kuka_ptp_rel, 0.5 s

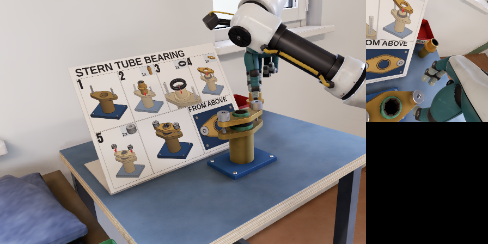R joints 8 4 113 -34 -109 63, 379 -349 175, 0 0 -100, 19 -98 0, 47, tips 15 15 125, 24 76 126, 6 78 125, -10 40 66, -22 39 60. Torso joints 457. Base. Camera 246 401 383, 37 -86 -34, -93 -37 -9

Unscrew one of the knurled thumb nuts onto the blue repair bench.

PTP_REL {A1 -0.20, A2 -0.11, A3 -0.85, A4 -0.10, A5 0.30, A6 1.08}
GRIP(44.2)
SET_thumb({thumb_x 0.1, thumb_y 0.9, thumb_z 0.0})
SET_index({index_x -1.0, index_y 0.5, index_z 0.0})
SET_middle({middle_x 1.0, middle_y 0.6, middle_z 0.0})
SET_little({little_x 1.0, little_y -0.2, little_z -0.2})
